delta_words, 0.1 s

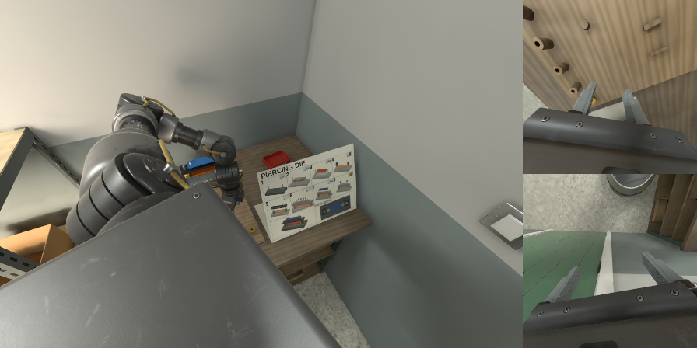R 574 362 -60, 0 100 0, -62 0 78, 110. L -106 699 450, 1 100 0, 24 0 97, 49. Base. Head 52 48. Camera 801, 0 74 67, 100 0 0

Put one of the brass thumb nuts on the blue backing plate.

R right 0 L right 16 down 3 near 15 tipnear 1 ccw 10 close 4 B500500500
